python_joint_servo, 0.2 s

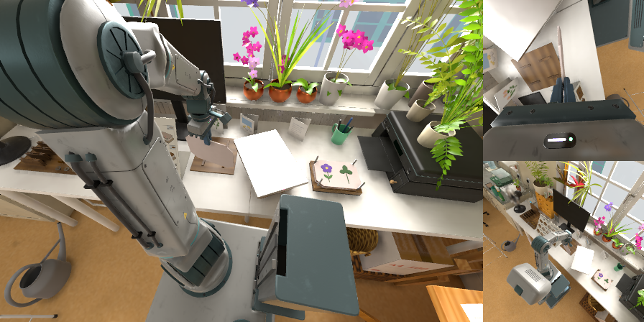R joints 25 6 -56 126 7 48 -73, 134 -363 283, 1 -6 -100, 21 98 -6, 2. Torso joints 506. Base. Head -80 53. Camera -64 76 775, 10 -60 -80, -99 -17 0
arm.servo_j([0.439, 0.107, -0.975, 2.194, 0.115, 0.829, -1.270])
arm.gripper.move(0.002)
torso.move(0.506)
base.move(0.000, 0.000, 0.000)
head.move(-1.400, 0.919)

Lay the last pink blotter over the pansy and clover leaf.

arm.servo_j([0.562, 0.123, -1.051, 2.183, 0.162, 0.783, -1.270])
arm.gripper.move(0.000)
